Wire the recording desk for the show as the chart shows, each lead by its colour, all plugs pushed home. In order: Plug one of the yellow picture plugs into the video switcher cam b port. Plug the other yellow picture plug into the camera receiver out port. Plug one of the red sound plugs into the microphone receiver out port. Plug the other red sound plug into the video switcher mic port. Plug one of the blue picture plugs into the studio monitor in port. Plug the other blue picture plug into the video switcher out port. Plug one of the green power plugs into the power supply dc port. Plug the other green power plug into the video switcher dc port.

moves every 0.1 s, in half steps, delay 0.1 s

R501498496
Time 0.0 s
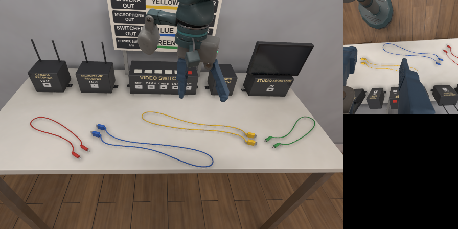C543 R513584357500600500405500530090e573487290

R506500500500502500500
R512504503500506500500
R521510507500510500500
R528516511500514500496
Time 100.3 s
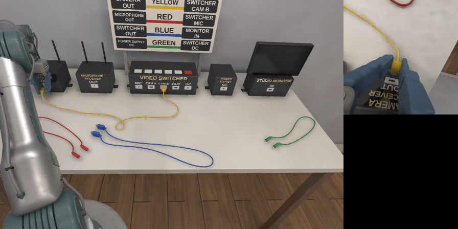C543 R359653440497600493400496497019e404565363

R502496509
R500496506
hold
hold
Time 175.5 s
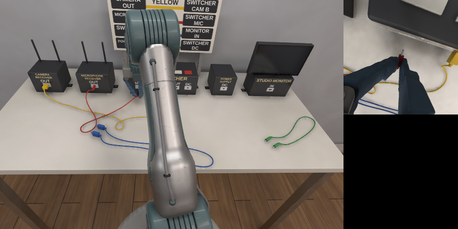C543 R470652440500600500600500504007e492546357

R501498523
R500498518
R499496512
R500496506
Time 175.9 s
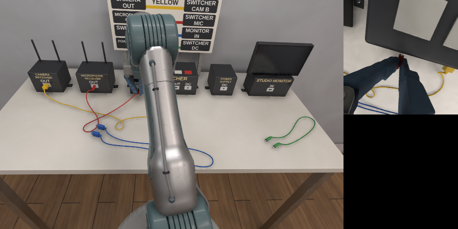C543 R470652445500600500600500504007e492550360

R501498502
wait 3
R500496498
hold
R500496500
R500498500
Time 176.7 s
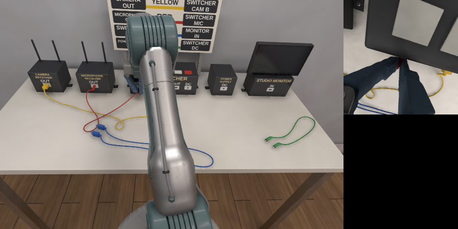C543 R470652446500600500600500504007e492551361

R500498500
R500496500
R500496502
hold
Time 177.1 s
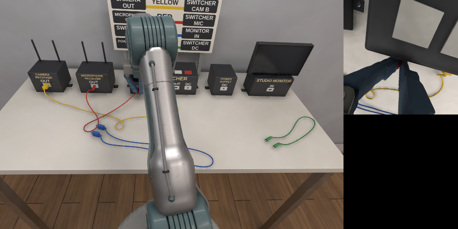C543 R470652447500600500600500504007e492551361

R502498500
R502498500
hold
R500498500
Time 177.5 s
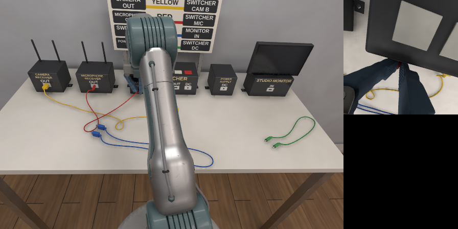C543 R470652447500600500600500504007e492552362

R501498502
hold
R501498502
R500496502
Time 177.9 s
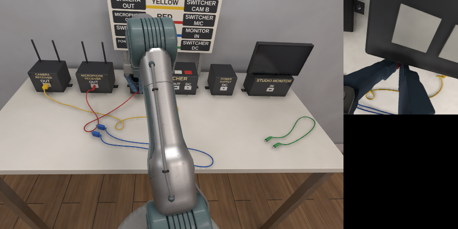C543 R470652448500600500600500504007e492552362

R500496502
R500496502
R501496502
R501498502
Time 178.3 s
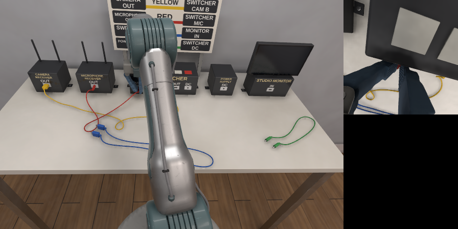C543 R470652448500600500600500504007e491552363

R501498504
hold
R500498498
hold
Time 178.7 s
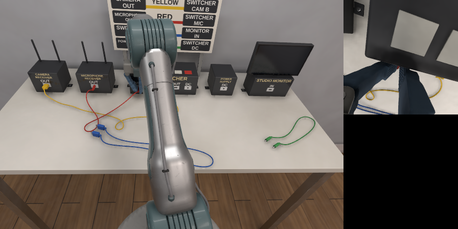C543 R470652449500600500600500504007e491553363

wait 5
R502496499
hold
R500496500
hold
hold
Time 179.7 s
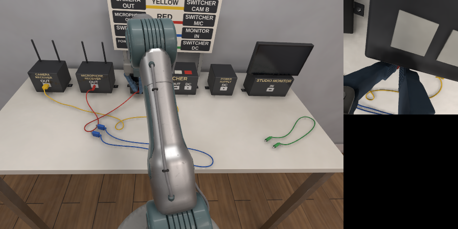C543 R470652449500600499600500504007e491553363

R501496502
hold
R501496504
hold
R500496506
hold
R500496508
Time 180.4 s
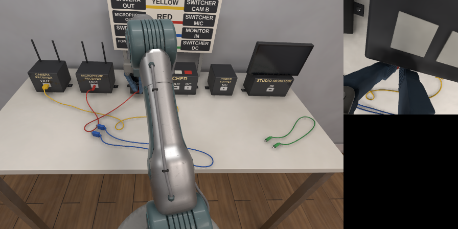C543 R470652449500600499600500504007e491553363

hold
R500496508
R500496506
R500496506
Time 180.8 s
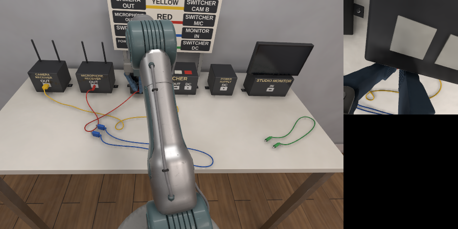C543 R470652450500600499600500504007e491554364

R500496506
R500496506
R500496506
hold
R500496508
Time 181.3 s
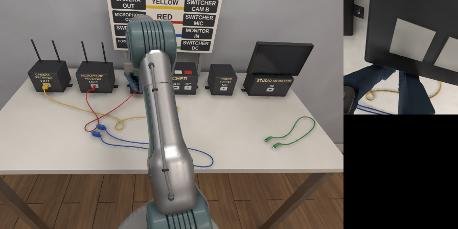C543 R470652450500600499600500504007e491554364

hold
R501496511
R501496513
hold
R500498498502500500500
hold
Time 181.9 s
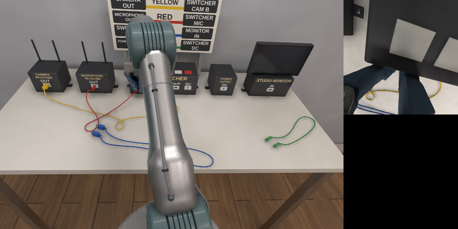C543 R470652450500600498600500505007e491555365

hold
hold
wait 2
R502496499502500500500
hold
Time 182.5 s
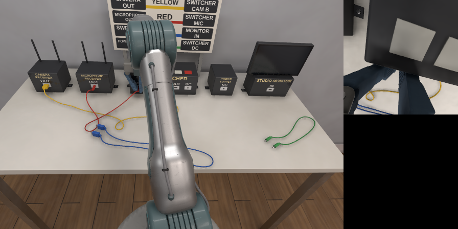C543 R470652450500600499600500504007e491554364

R501496496
hold
hold
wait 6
R501496496502500500515
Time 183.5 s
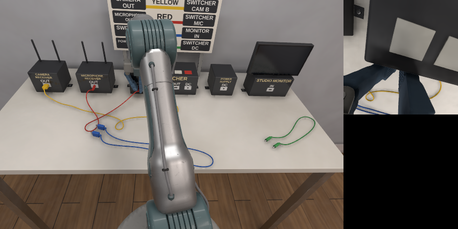C543 R470652450500600500600500504007e491554364

R501496496502500500512
R501496496500500500500
hold
hold
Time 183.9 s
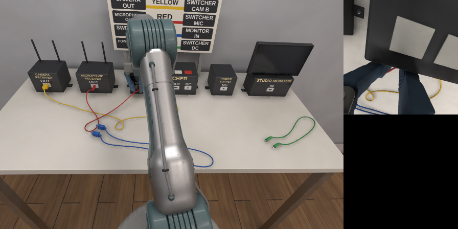C543 R470652450500600500600500504019e491553363

R502496499
R504496499
R505494497
R503488495
R502480492
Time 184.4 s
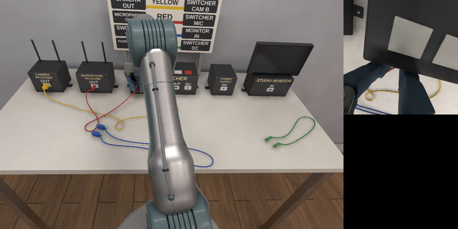C543 R470651450500600500600500504019e492553363

R503472488
R504468484
R503468480
R503474478
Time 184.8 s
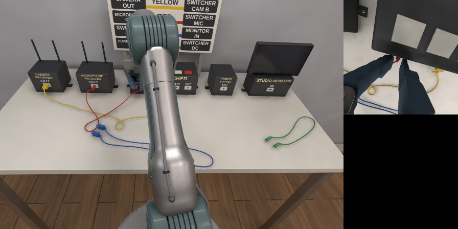C543 R471646448500600500600500504019e492550361

R502482482
hold
R501496496
hold
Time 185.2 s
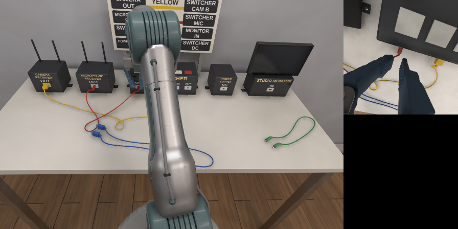C543 R471643445500600500600500504019e493547358

hold
R500496494502502500500
R499496489504506501500
R496496483506508500500
R495498478508510500503
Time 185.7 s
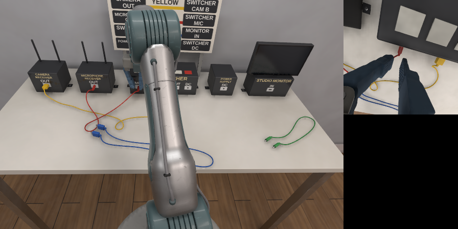C543 R471643445500600501600500503019e493546357

R494498474510514500500
R495498472510518500504
R493498471513518499500
R493500471513516499500
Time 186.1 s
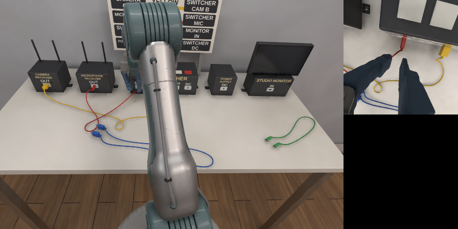C543 R469644440500600507600500494023e493541350

R494498474511514499500
R498498477509514498500
R498496483506510500500
R497496487504506499500
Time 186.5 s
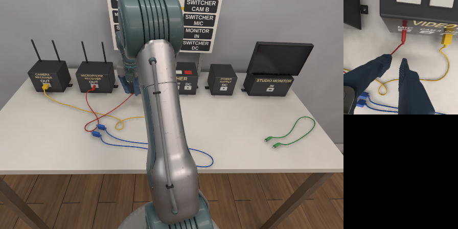C543 R468644435503599516598500481023e492537344

hold
hold
hold
R500496494500504500500
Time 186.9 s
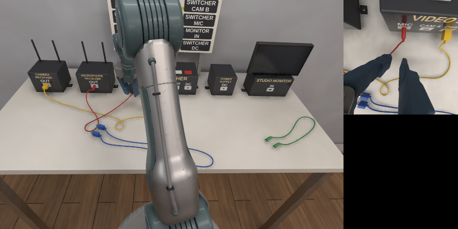C543 R467644433504598518598500479023e492536342

R496496491500508500500
R493496486498512500500
R490498483498516500500
R485496478498522500500
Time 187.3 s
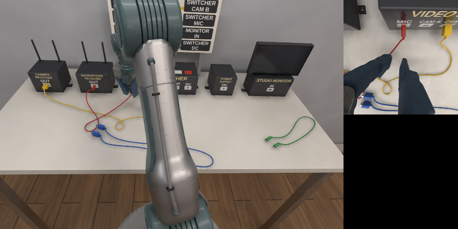C543 R466644431505599516596500472023e491535342

R483496475496524501500
R482496473496528501500
R483496469496530501503
R481496468496530499500
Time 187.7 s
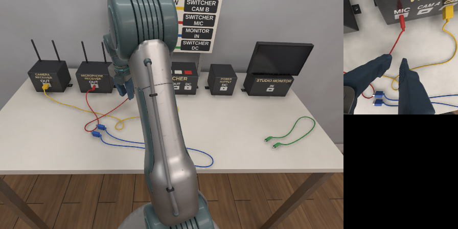C543 R463644427507599513590499457023e489535341

R481496468496530501500
R481496468496530501500
R481494468498530501500
R479494468498530501500
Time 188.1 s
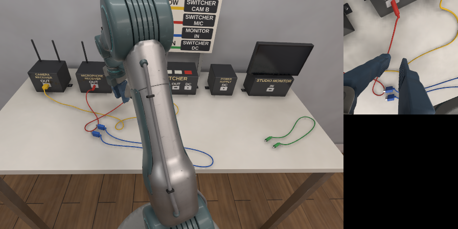C543 R458643420510599508576497435026e487535339

R479496468496530501500
R481496468495530503500
R479496468495530503500
R480494466495530503500
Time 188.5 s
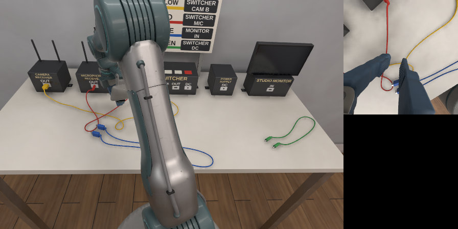C543 R454643415510599504562497422026e486534337

R479496468498530501500
R481496470498530501500
R479496470497530503500
R479496470497530505500
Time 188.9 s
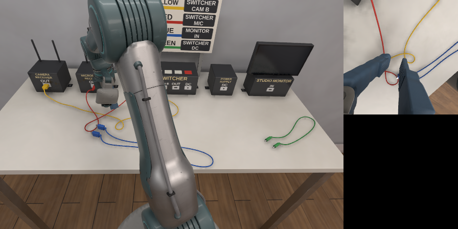C543 R449643408510600500543496410026e484534335

R479496470497530503500
R478498472497530503500
R478502472497530503500
R480506472497530503500
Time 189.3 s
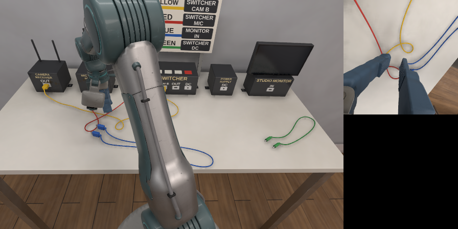C543 R444643402506600496519494402026e483533334

R481510470497530503500
R482514475497530503500
R483518479499530506503
R486524482499528506500
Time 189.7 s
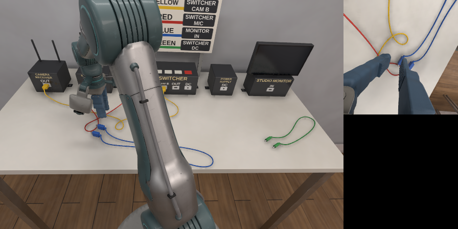C543 R440645397503600493500493400026e482533333

R490524483499526504500
R493520488500522502500
R494516490500518502500
R496512493499514504500
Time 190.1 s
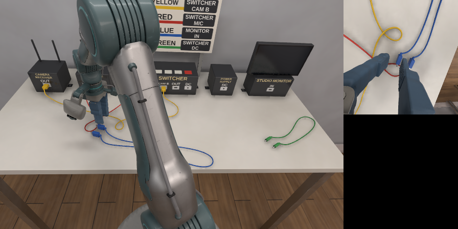C543 R437651394499600492479492403029e481533333

R498508493500510502500
hold
hold
hold
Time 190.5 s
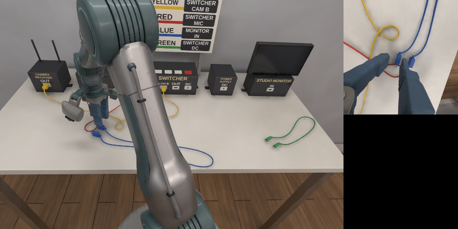C543 R436653394498600492473491404029e481534334

R501498496
R500500492
R500504492
R499506496
R500508498
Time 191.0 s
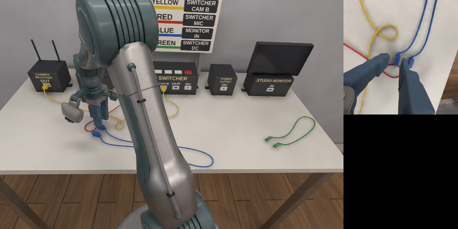C543 R436654393498600492473491404029e481534334

R500508498
R502508499
R502508499
R502508499501500502493
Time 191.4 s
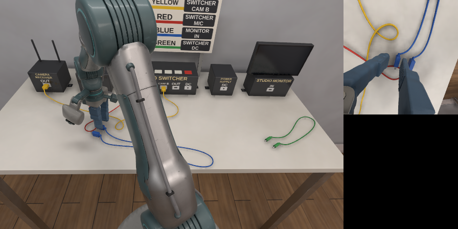C543 R436656393498600491473491404029e480535335

R500508498
R500508498500500500500
R500510498
R502508499
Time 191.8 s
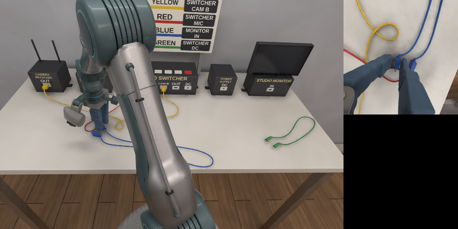C543 R436658393497600492473491404022e479535335

R502506499
R502502499
R500502498
hold
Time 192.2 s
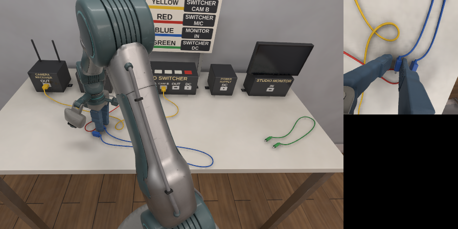C543 R436660393497600492473491404022e479536336

hold
R500498498
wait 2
R502498499
R502500499
hold
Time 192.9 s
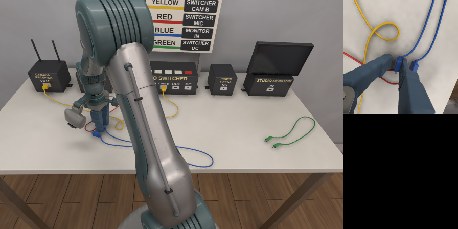C543 R436661393497600492473491404022e479536337

hold
R503500497
hold
R501500496
R500498498
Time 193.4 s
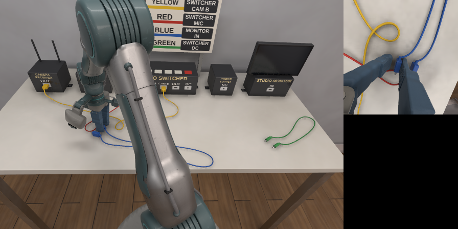C543 R437661393497600492473491404022e479536337

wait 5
R500496498500500500495
R500494498500500500491
hold
R501496496
hold
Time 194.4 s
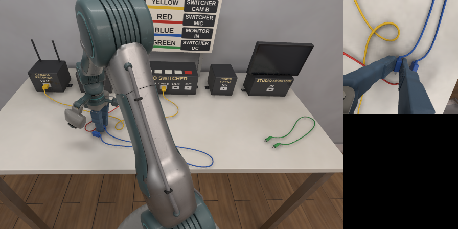C543 R436661393498600491473491404013e479536337

hold
R500498498502500500487
hold
hold
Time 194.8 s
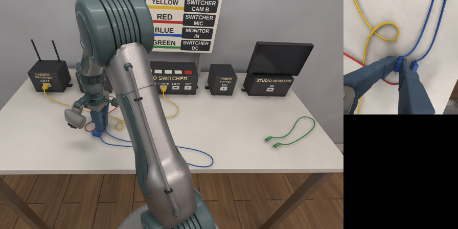C543 R436661393498600492473491404012e479536337

hold
hold
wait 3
R500488498
R500478498
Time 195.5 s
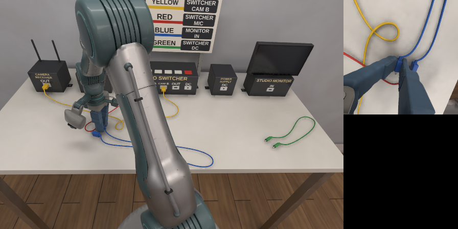C543 R436661393497600492473492404011e479536336

R500464500
R502456500
R504446507500504500500
R509440515500508500500
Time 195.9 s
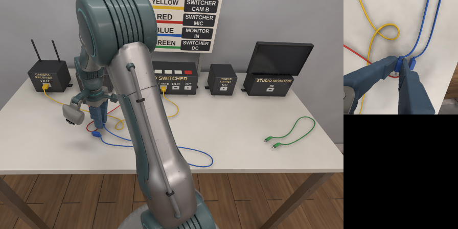C543 R436654393497600492473492404011e481534334

R512438526500518500500
R516440535500524500500
R517448539500528498500
R517454539500530498500
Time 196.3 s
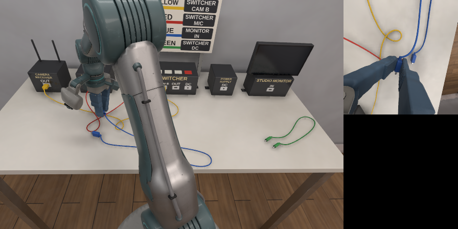C543 R438642399496600493462492408011e484532332

R516458537502530499500
R517460533502530499500
R518462533502530500500
R521466532500530500500
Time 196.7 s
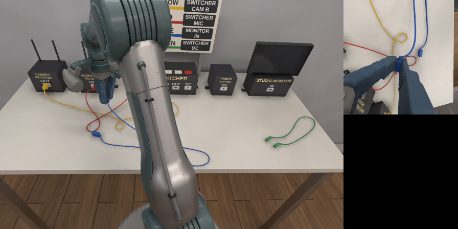C543 R442633407496600494443493418011e486532333

R525470531500530498500
R528472530502530499500
R530474528502530499500
R534476527500530498500
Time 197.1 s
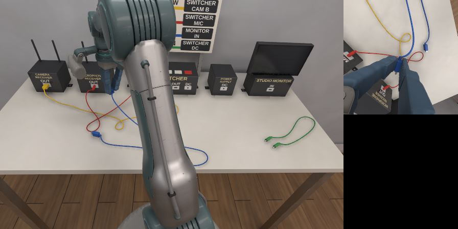C543 R447627414495600496426493433011e488532335

R537482524500530498500
R542486523502530500500
R544490523502530500500
R546492524500530498500
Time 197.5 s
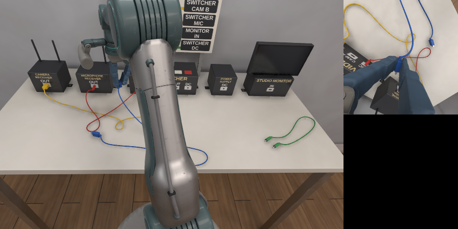C543 R454624420495600497413494451011e491532337

R546492522500530498500
R548490522500530498500
R553488526502530499500
R555488528500528498500
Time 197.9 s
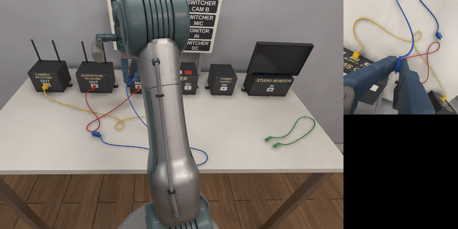C543 R464622425495600498404495472011e495533339

R557488529500526498500
R557488529500524498500
R550488523500516498500
R543490519500510498500
